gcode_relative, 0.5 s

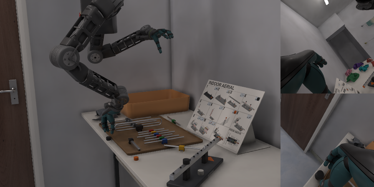R 11 -102 51, 0 0 -100, -45 89 0, 36, tips 14 21 124, 24 71 125, 6 72 126, -10 40 66. L 359 121 459, 25 -66 -71, -24 67 -70, 96, tips 15 12 123, 21 -106 124, 4 -106 125, -13 -107 122. Base. Camera -70 -1809 579, 14 97 -20, 99 -15 -4

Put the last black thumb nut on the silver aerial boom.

T1 G91 G1 X-4.8 Y1.7 Z-35.4
